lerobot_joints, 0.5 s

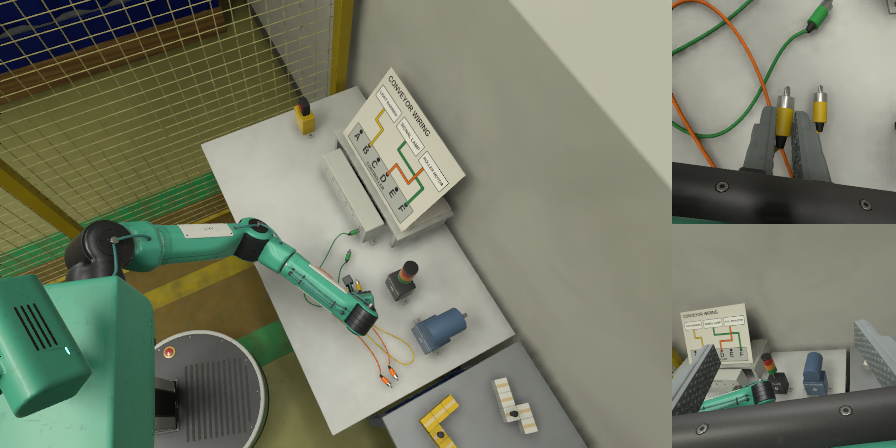R joints 47 46 8 142 -108 82 32, 465 -247 659, 81 57 -15, 56 -82 -11, 110. L joints 46 16 -62 70 22 -111 133, 630 205 68, -1 57 -82, 100 2 1, 13. Torso joints 779. Base. Camera 468 -140 1460, 10 38 -92, 99 -16 5
{"right_j1.pos": 47.0, "right_j2.pos": 46.1, "right_j3.pos": 7.9, "right_j4.pos": 141.8, "right_j5.pos": -107.5, "right_j6.pos": 81.9, "right_j7.pos": 31.8, "right_grip.pos": 100, "left_j1.pos": 46.4, "left_j2.pos": 15.6, "left_j3.pos": -62.2, "left_j4.pos": 70.4, "left_j5.pos": 21.5, "left_j6.pos": -111.1, "left_j7.pos": 132.8, "left_grip.pos": 12, "t1.pos": 779.5, "forward.pos": 0.0, "left.pos": 0.0, "turn_left.pos": 0.0}

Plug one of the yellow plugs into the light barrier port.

{"right_j1.pos": 47.0, "right_j2.pos": 46.1, "right_j3.pos": 8.0, "right_j4.pos": 141.8, "right_j5.pos": -107.5, "right_j6.pos": 81.9, "right_j7.pos": 31.8, "right_grip.pos": 100, "left_j1.pos": 42.5, "left_j2.pos": 30.6, "left_j3.pos": -64.5, "left_j4.pos": 89.6, "left_j5.pos": 23.2, "left_j6.pos": -109.2, "left_j7.pos": 127.7, "left_grip.pos": 0, "t1.pos": 779.5, "forward.pos": -0.1, "left.pos": -0.1, "turn_left.pos": 0.0}
